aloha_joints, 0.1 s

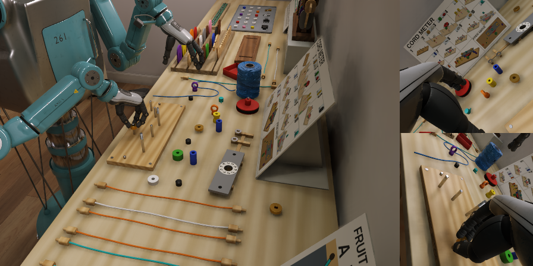R joints 20 30 -48 130 23 -78 15, 341 -59 55, -1 0 -100, 69 72 -1, 8, tips 15 34 124, 21 54 125, 4 61 125. L joints 25 -4 -17 132 -10 -115 11, 436 142 181, 0 0 -100, -100 0 0, 96, tips 15 12 123, 21 -106 124, 4 -106 125. Torso joints 325. Base. Camera 814 -808 643, -26 77 -59, 95 31 -1
[0.431, -0.069, -0.296, 2.307, -0.173, -2.005, 0.188, 1.00, 0.015, 0.012, 0.123, 0.021, -0.106, 0.124, 0.004, -0.106, 0.125, 0.352, 0.520, -0.842, 2.274, 0.401, -1.356, 0.270, 0.08, 0.015, 0.034, 0.124, 0.021, 0.054, 0.125, 0.004, 0.061, 0.125, 0.325, 0.000, 0.000, 0.000]

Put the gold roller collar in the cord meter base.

[0.431, -0.069, -0.296, 2.306, -0.173, -2.005, 0.188, 1.00, 0.015, 0.012, 0.123, 0.021, -0.106, 0.124, 0.004, -0.106, 0.125, 0.347, 0.520, -0.846, 2.259, 0.395, -1.337, 0.265, 0.00, 0.015, 0.046, 0.121, 0.021, 0.051, 0.123, 0.004, 0.051, 0.120, 0.325, 0.000, 0.000, 0.000]
